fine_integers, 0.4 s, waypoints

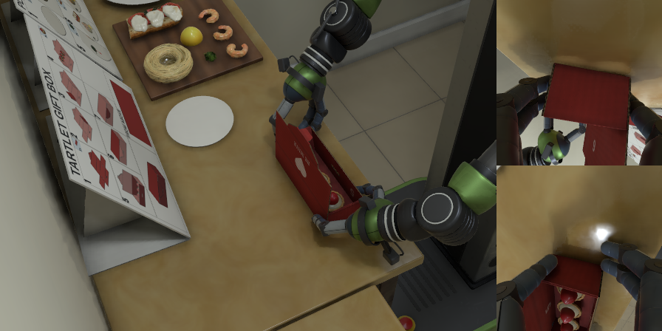R 324 -120 30, 29 11 -95, -94 -16 -30, 50, tips 0 -35 146, 12 33 146, -12 33 146. L 328 78 28, -1 -78 -63, 100 3 -6, 74, tips 0 54 145, 12 -35 147, -12 -38 148. Base. Camera 723 640 1014, -23 -58 -78, -90 44 -7
32393,-11973,3039,-21945,18307,-2151,5020,0,-3462,14597,1151,3272,14614,-1152,3264,14644,32809,7831,2810,16454,17537,-8544,7384,0,5402,14508,1152,-3538,14671,-1151,-3845,14776,0,0,0

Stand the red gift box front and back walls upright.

34440,-13410,8144,-21808,20286,-1288,5002,0,-3396,14619,1152,3291,14615,-1151,3327,14656,32823,7824,2813,16436,17517,-8542,5915,0,3108,14383,1152,-337,13878,-1152,-3145,14675,0,1,1
